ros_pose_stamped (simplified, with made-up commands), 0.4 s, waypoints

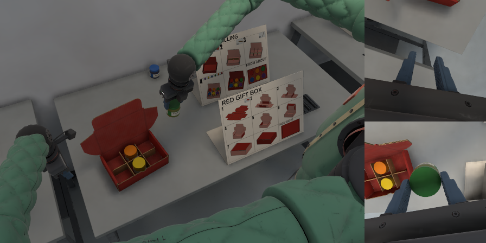R 648 7 277, 19 -7 -98, -34 -94 0, 52. L 774 423 217, -4 -13 -99, -95 31 0, 32. Base. Camera 227 562 1076, 34 -50 -80, -80 -60 4
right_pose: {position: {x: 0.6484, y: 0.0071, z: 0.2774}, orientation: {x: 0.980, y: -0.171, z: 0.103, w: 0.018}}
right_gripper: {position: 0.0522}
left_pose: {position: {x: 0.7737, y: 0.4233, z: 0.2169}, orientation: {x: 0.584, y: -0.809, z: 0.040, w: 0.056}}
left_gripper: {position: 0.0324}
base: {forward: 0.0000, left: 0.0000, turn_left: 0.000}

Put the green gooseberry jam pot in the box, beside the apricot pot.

right_pose: {position: {x: 0.7092, y: 0.1071, z: 0.1780}, orientation: {x: 0.982, y: -0.158, z: 0.104, w: 0.016}}
right_gripper: {position: 0.0422}
left_pose: {position: {x: 0.7737, y: 0.4235, z: 0.2170}, orientation: {x: 0.584, y: -0.808, z: 0.040, w: 0.056}}
